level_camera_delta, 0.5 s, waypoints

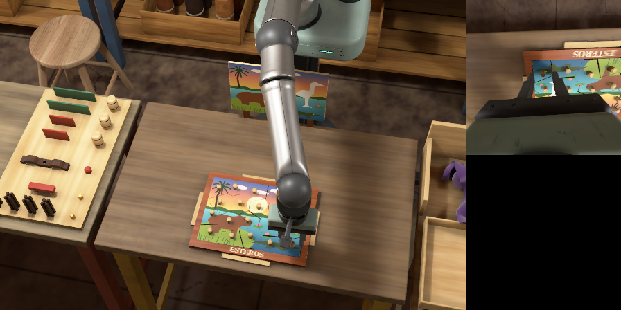R 73 1433 761, 0 100 0, -99 0 16, 37. Base. Camera 1480, -4 81 58, 100 5 0

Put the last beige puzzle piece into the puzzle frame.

R468454546500499500535 B500501500
